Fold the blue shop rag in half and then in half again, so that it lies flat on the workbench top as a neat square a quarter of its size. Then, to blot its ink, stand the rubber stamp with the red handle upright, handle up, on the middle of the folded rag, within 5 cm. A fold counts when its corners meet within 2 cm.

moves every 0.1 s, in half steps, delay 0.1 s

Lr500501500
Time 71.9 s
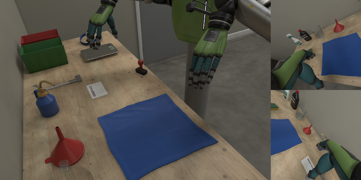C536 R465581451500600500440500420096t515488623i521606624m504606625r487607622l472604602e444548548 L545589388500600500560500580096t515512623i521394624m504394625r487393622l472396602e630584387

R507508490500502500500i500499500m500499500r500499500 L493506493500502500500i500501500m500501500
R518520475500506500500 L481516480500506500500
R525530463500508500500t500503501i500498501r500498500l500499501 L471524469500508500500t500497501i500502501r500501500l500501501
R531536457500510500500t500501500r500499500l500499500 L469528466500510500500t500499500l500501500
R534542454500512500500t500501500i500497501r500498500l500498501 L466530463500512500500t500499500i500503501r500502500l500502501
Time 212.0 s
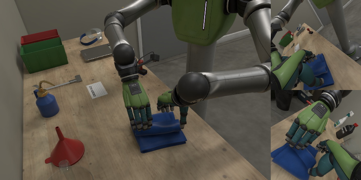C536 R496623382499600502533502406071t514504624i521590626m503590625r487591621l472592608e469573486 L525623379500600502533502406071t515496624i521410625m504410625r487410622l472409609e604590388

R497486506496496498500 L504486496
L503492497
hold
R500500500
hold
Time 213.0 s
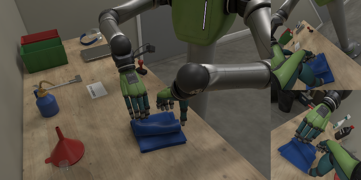C536 R495619392499600500534500406072t514503624i521590626m503590625r487591621l472592608e461572495 L523620379502600495533495406071t515497624i521410625m504410625r487409622l472409609e602589387

R495492573501502499500 L476500506489504497500
R499492578501502499500e460492562 L473502509489504497500
R503492577 L470506509489504497500
R509494577 L470508509489504497500
R511498577501502499500 L469508510490504498500e473490503
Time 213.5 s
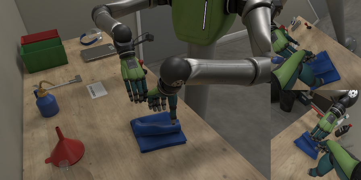C536 R495617413499600500533500406072t514503624i521590626m503590625r487591621l472592608e451571512 L516621381504599484529484406071t515497624i521410625m504410625r487409622l472409609e594587388

R514498571 L471510510490504498500
R516498567 L473514512489504497500
R516498559 L476516509489504497500
R514500550e489492535 L480518508490504498500
R511500536 L483520505492504497500
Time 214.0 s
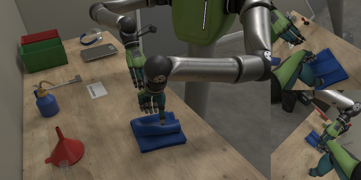C536 R499617430500600500532500405072t514503624i521590626m503590625r487591621l472592608e446570525 L509625383506596474525474407071t515497624i521410625m504410625r487409622l472409609e588586390

L486522502492504497500
L490522501493502498500
L494520500494502500500
L497518500494502500500
L497518500494502500500
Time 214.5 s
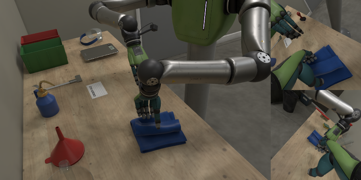C536 R500617432500600500532501405072t514503624i521590626m503590625r487591621l472592608e446570526 L506631383507594468522467408071t515497624i521410625m504410625r487409622l472409609e585588391

R500500500 L499514499496502498500
hold
hold
hold
L500502494
L502504487
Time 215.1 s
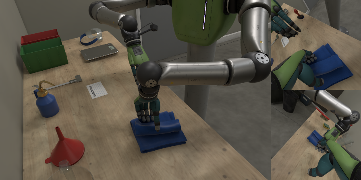C536 R500617432500600501532501405072t514503624i521590626m503590625r487591621l472592608e446570526 L506632382508594466521465409071t515497624i521410625m504410625r487409622l472409609e585588391

L503504483500498500500
L504502480
L504502477
L504502477
L504500477
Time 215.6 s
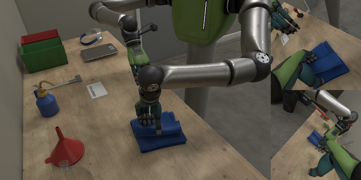C536 R500617432500600500532501405072t514503624i521590626m503590625r487591621l472592608e446570526 L507633377508594466522466409072t515497624i521410625m504410625r487409622l472409609e584588391

L504500477
L505500476
L504500475
L504500475
L504500475
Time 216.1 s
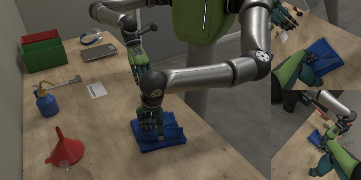C536 R500617432500600501532501405072t514503624i521590626m503590625r487591621l472592608e446570526 L508633371508594467522466409072t515497624i521410625m504410625r487409622l472409609e584586391

L504500472
L504500472
L504500472
L504500472
L505500470
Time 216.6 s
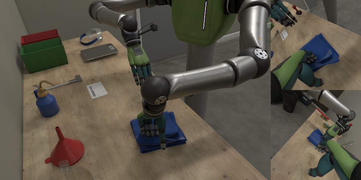C536 R500617432500600501532501405072t514503624i521590626m503590625r487591621l472592608e446570526 L509633363508594467522466409072t515497624i521410625m504410625r487409622l472409609e581584391

L505498470
L505496468
L508494468
L511490468
L511484468
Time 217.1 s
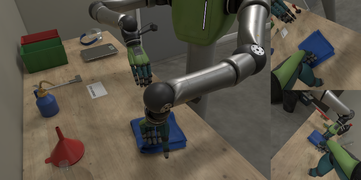C536 R500617432500600501532501405072t514503624i521590626m503590625r487591621l472592608e446570526 L511632354508594467522466409072t515497624i521410625m504410625r487409622l472409609e579580391

L514476471
L516472474500500500500
L519470477
L522468482
L523468487
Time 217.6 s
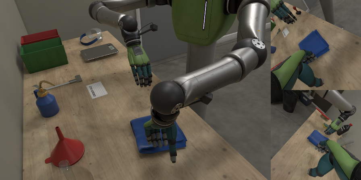C536 R500617432500600501532501405072t514503624i521590626m503590625r487591621l472592608e446570526 L515625347508594467522466409072t515497624i521410625m504410625r487409622l472409609e579576390

L523472489
L514486495
hold
L500500500
hold
Lt501500500
Lt517491502i500491498m500496501
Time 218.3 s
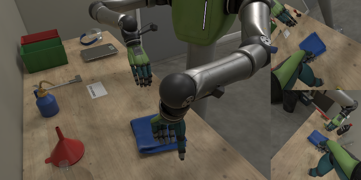C536 R500617432500600501532501405072t514503624i521590626m503590625r487591621l472592608e446570526 L519620345508594467522466409072t515497624i521410625m504410625r487409622l472409609e582574388

Lt545467494i502475493m500483501r499490499l499496498
Lt556441477i504458482m500460494r498471494l496489495
Lt538425459i504462479m500452485r497461488l491477486
Lt499428454i504472479m501461482r496459479l489470478
Lt485453468m501480486r497474482l491475479
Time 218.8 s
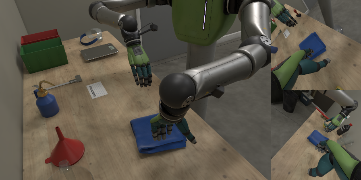C536 R500617432500600501532501405072t514503624i521590626m503590625r487591621l472592608e446570526 L519620345508594467522466409050t576431597i525367607m504365617r485376614l467396603e582574388

Lt484476483i501496496m500490491r499491493l496490491
Lt493496499i496510510m500502501r500502501l498498497
Lt496513510i490540526m499536517r501522514l500507506
Lt490529515i491572527m500587506r504572512l505541515
Lt479541509i495579514m502595471r506594477l513572496
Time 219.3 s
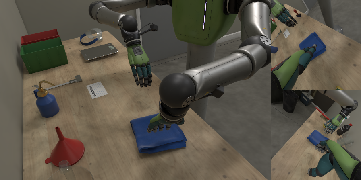C536 R500617432500600501532501405072t514503624i521590626m503590625r487591621l472592608e446570526 L519620345508594467522466409012t556404582i520381618m504373620r484372611l462386595e582574388

Lt468546498i500557501m502565453r506574452l515569468
Lt476533495i501526496m502523464r503531453l506541458
Lt486517495l505510470
Lt494505496i500503499m500501494r500500493
Rt501500500 Lt497502497i500502500l501499495
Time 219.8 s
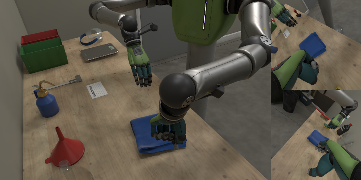C536 R500617432500600501532501405072t514503624i521590626m503590625r487591621l472592608e446570526 L519620345508594467522466409000t524453583i517450625m506457578r490460568l477462563e582574388

Rt517509501i501509498m500504501r500501500 Lt498502498
Rt544531495i502526493m500517501r499509499l499503499
Rt555557479i504542482m501539494r498529494l495512494
Rt539574460i504538479m501548485r497539488l491523485
Rt499575453i504527480m501539482r496541479l490526480
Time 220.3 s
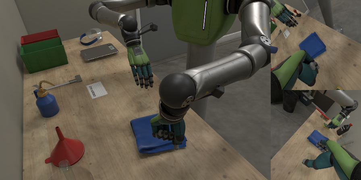C536 R500617432500600501532501405064t566541615i524623615m504618624r486609619l470598606e446570526 L519620345508594467522466409000t521455580i517452625m506457575r490460566l478461560e582574388

Rt486549467i502513488m500521486r497527482l492519484
Rt483525483i501504496m500510491r499509492
Rt493503499i497489510m500498501r500498501
Rt497487510i491460526m499461518r501477514l499496503
Rt491472515i491429527m500413506r504429513l505461515
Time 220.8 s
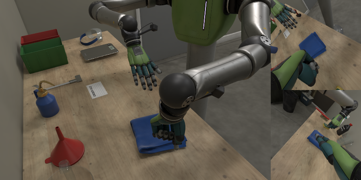C536 R500617432500600501532501405024t558602575i525635606m504646609r483638603l461619590e446570526 L519620345508594467522466409000t521455580i517452625m506457575r490460566l478461560e582574388

Rt479460510i495420514m502405470r506406478l514427496
Rt468455497i498448502m503436450r506426452l516428466
Rm502478461r503468456l506459456
Rt484480494i500494498l505490473
Rt494493498m500500496r500499493l504500493
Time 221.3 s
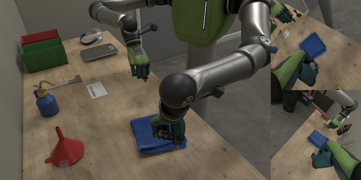C536 R500617432500600500532501405000t526549582i516554626m506544577r490540572l476538566e446570527 L519620345508594467522466409000t521455580i517452625m506457575r490460566l478461560e582574388

R501500499t497497499i501496499r500500495l501501496
R507502490499502501500i501496499m500500499 L504502507503498503500
R513502482497502503500i501496499 L509502513507496507500
R522504477497502503500i500498500l500500499 L512504516510496510500e537512490
R524504473496502504500 L513502520510496510500
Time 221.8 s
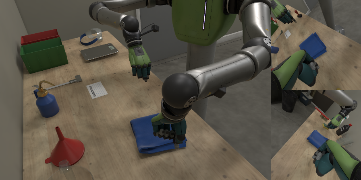C536 R502617429498600499531500405000t522545581i518548624m506544574r490540566l478539560e447571522 L520621347505595470525469408000t521455580i517452625m506457575r490460566l478461560e587576387

R525504471496502504500 L516504523512494510500
R527506470496502504500 L516504523514492512500
R529508467496502504500 L518506525512492513500
R530508464494502505500 L517508527512492513500
R531510463493502504500 L517510527515492513500
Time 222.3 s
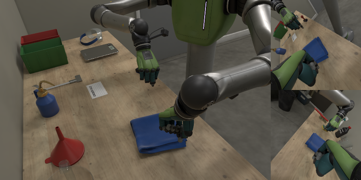C536 R509619421495600495529497404000t521544581i517547624m506544574r490540566l478539559e451573512 L524622354496598480533483407000t521455580i517452625m506457575r490460566l478461560e600583386

R530512461493504504500 L518510525516492515500
R528512463494504505500e523506460 L518512525515492516500
R528514463494502505500 L518516525515492516500
R525518463493502504500 L515518522516492515500
R524522467493502504500 L513520520515492513500
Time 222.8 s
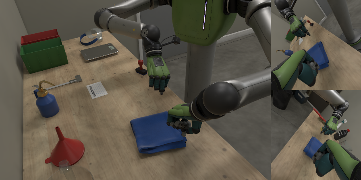C536 R517622410490599490527493404000t521544581i518547624m506544574r490540566l478539559e458576501 L529626362483598493542501409000t521455580i517452625m506457575r490460566l478461560e612591387

R522522468494502505500 L511522520512492510500
R521524467494502505500 L509524519510494507500
R517526471494502505500 L508524517508496506500
R515528475496502504500 L507524516508498506500
R514526476494502503500 L505524512507498504500
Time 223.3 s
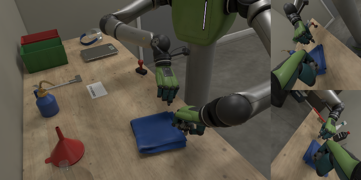C536 R522629401485598485526489404000t521544581i518547624m506544574r490540566l478539559e465581494 L531632368475597502546514412000t521455580i517452625m506457575r490460566l478461560e619596390

R512524478494500503500 L504522510507496502500
R509522481496500504500e515508486 L504520510507496502500
R508518485 L504516507506498503500
R505510490 L504510504
hold
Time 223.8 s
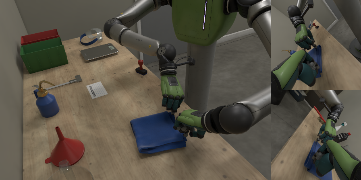C536 R525635396483597482525487404000t521544581i518547624m506544574r490540566l478539559e468584490 L532637370473596507548520415000t521455580i517452625m506457575r490460566l478461560e621599392

hold
hold
L499502499
L499506499
L497510500
L499510499
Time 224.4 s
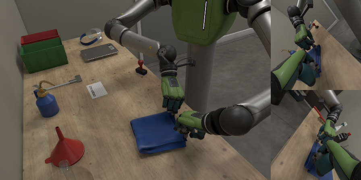C536 R525635396483597482525487404000t521544581i518547624m506544574r490540566l478539559e468584491 L532638370473596507548520414000t521455580i517452625m506457575r490460566l478461560e621600392

L499508499
L500506500
L499506501
L500508500
L500508500
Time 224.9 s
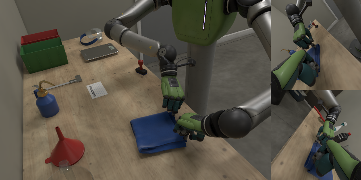C536 R525635396483597482525487404000t521544581i518547624m506544574r490540566l478539559e468584491 L532640370473596507548520414000t521455580i517452625m506457575r490460566l478461560e620600392

L500508500
L500508500
L500510500e501496499
L500500500
Le499504501
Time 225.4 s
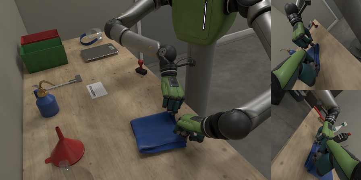C536 R525635396483597482525487404000t521544581i518547624m506544574r490540566l478539559e468584491 L532641370472596507548520414000t521455580i517452624m506457575r490460566l478461560e621600392

hold
hold
Li499500500
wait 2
R497504500
R496510498
R496512498
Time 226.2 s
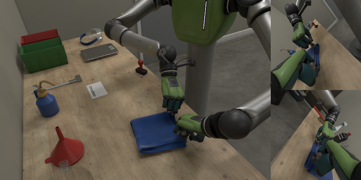C536 R524635396483597482525487404000t521544581i518547624m506544574r490540566l478539559e468584491 L532641370473596507548520414000t521455580i517452625m506457575r490460566l478461560e620601392

R499510501
R500508500
R500508500
R500510500
R500510500
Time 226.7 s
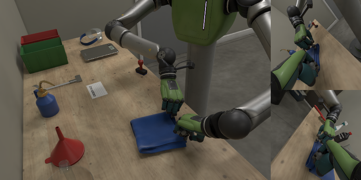C536 R524638396483597482525487404000t521544581i518547624m506544574r490540566l478539559e469586491 L532641370473596507548520414000t521455580i517452625m506457575r490460566l478461560e620601392

R499510499 Li500499500
R501510499
R500508500
R500508500 Li499498501
R499508499
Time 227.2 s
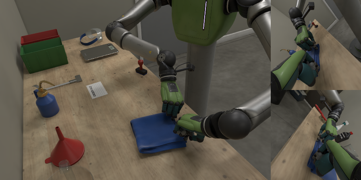C536 R524640396483597482525487404000t521544581i517547624m506544574r490540566l478539559e469587491 L532641370473596507548520414000t521456580i517453624m506457575r490460566l478461560e620601392

Ri500502501 Li499497501
R500500500 L500500500
Ri499503501
hold
Ri499503501 Li499500500
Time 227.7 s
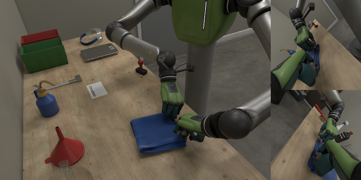C536 R524640395483597482525487404000t521544581i517548625m506544574r490540566l478539559e469587491 L532641370473596507548520414000t521456580i517451625m506457575r490460566l478461560e620601392

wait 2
L500504500
Li500501500
R500502500 L500504500
hold
R500502503
R500502506
R500502506
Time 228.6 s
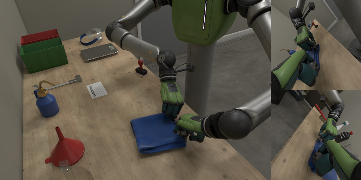C536 R524640396483597482525487404000t521544581i517550625m506544574r490540566l478539559e469588492 L532641370473596507548520414000t521456580i517452625m506457575r490460566l478461560e620601392

R498502504
R500502506i500499500
R500502506i500498499 Li500501500
R500502506i500497499
R498502507i500496499
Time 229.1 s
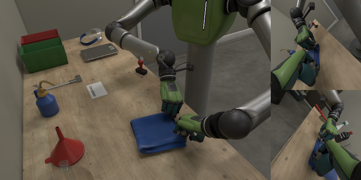C536 R524640397483597482525486404000t521544581i517551625m506544574r490540566l478539559e468588493 L532641370473596507548520414000t521456580i517452625m506457575r490460566l478461560e620601392

hold
Ri501494498 Li500501500
hold
Ri500497499
hold
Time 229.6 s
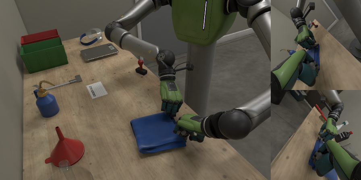C536 R524641398483597482525487404000t521544581i517547624m506544574r490540566l478539559e468588493 L532641370473596507548520414000t521456580i517452625m506457575r490460566l478461560e620601392

hold
hold
hold
Ri500499500
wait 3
Ri499500500 Li500502499
Ri500501500
hold
hold
L499498499i500503499
L499494499
Ri499502501 L503492497
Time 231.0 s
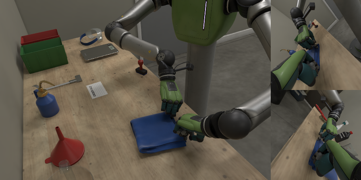C536 R524641398483597482525487404000t521544581i518546624m506544574r490540566l478539559e468588493 L532641370473596507548520414000t521456580i517454624m506457575r490460566l478461560e620601392

L506494497i499500500
L506496497i500498501
L503500497
L503502497
Ri499502500 L501506499
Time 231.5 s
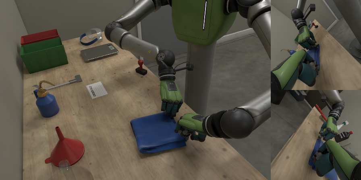C536 R524641398483597482525487404000t521544581i517547624m506544574r490540566l478539559e468588493 L533640369473596507548520414000t521456580i518452624m506457575r490460566l478461560e621600392

L501506501
L500506503
Ri499504501 L500506500
L500506500
L500504500
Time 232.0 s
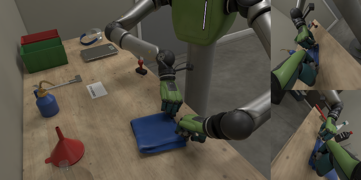C536 R524641398483597482525487404000t521544581i517547624m506544574r490540566l478539559e468588493 L533641370473596507548520414000t521456580i518452624m506457575r490460566l478461560e621601393

Li499500500
Ri499505501
hold
Ri499505501 Li500499500
Ri499506501
R500502503
R498502504i499506501 Li499498501
R498502504i499506501 L500502500
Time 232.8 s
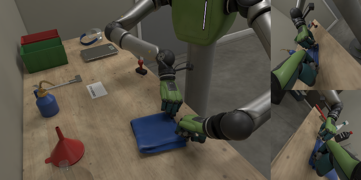C536 R524641399483597482525487404000t521544581i517549625m506544574r490540566l478539559e467588493 L533641370473596507548520414000t521456580i517453624m506457575r490460566l478461560e621601393

R498502504 Li499497501
R501502504i499505501
R500502503i499503500
hold
Li500499500
hold
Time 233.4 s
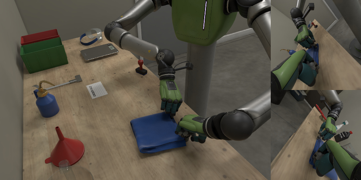C536 R524641399483597482525487404000t521544581i517550625m506544574r490540566l478539559e467588494 L533641370473596507548520414000t521456580i517452625m506457575r490460566l478461560e621601393

hold
Li500501500
Ri499503500 Li500502499
Li500502500
Li500501500
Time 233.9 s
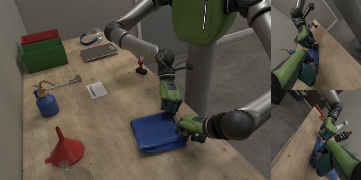C536 R523641399483597482525487404000t521544581i517550625m506544574r490540566l478539559e467588494 L533641370473596507548520414000t521456580i517452624m506457575r490460566l478461560e621601393

Ri499504500 Li500502500
Li500501500
R500500503
hold
R498502504
